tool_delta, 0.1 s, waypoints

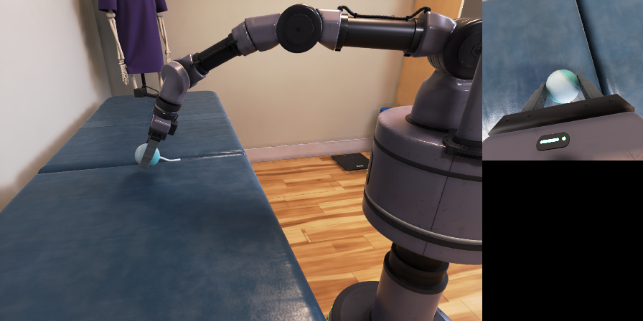R -286 361 794, -47 88 0, -16 -8 98, 69. Camera 425, -1 43 90, 100 2 0

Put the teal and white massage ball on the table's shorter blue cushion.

R507488482500499498492
